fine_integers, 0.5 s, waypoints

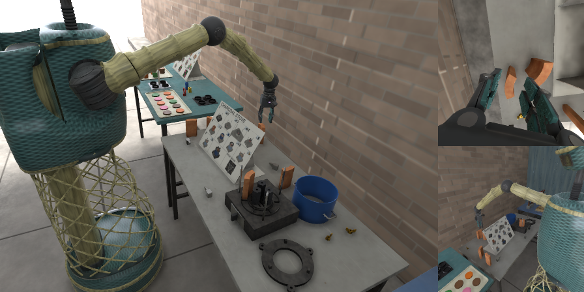R 954 -112 175, 0 0 -100, -91 41 0, 47. Base. Camera 14 -1231 892, 41 73 -54, 88 -47 3
95365,-11199,17480,-17008,26393,28,4710,0,0,0

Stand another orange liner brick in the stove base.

95210,-10963,11215,-17123,26320,33,4710,0,5,2
